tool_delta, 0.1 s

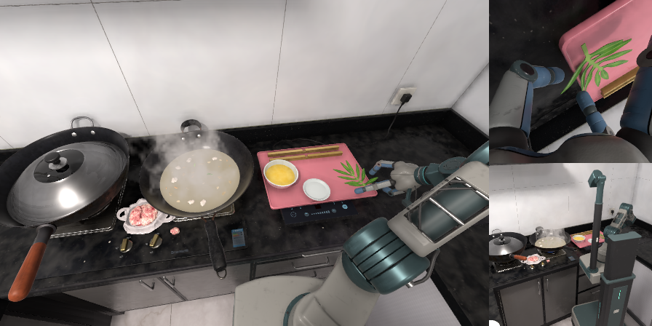R 519 682 518, -32 79 53, -37 -62 69, 32, tips 0 -25 157, 124 0 138, 0 26 158, -124 0 138. Base. Head 2 49. Camera 757, 0 75 66, 100 0 0

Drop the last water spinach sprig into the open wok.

R501500505500500500501t500500501i500500500m500500500r500500500 B500500500 E501500
